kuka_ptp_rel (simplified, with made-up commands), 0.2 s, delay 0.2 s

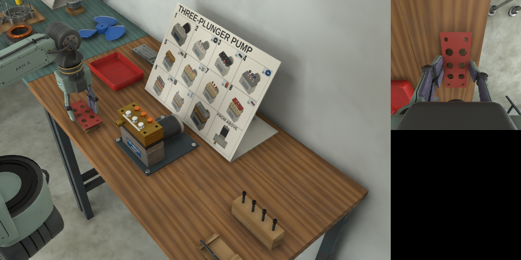R joints -108 93 85 97 -94 -94 97, 494 454 42, 0 0 -100, -100 -7 0, 55. Torso joints 618. Base. Camera 258 -492 826, 41 60 -69, 82 -57 -1

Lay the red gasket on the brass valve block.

PTP_REL {A1 0.88, A2 2.29, A3 -3.72, A4 0.38, A5 -2.86, A6 -3.27, A7 -2.20}
GRIP(45.5)
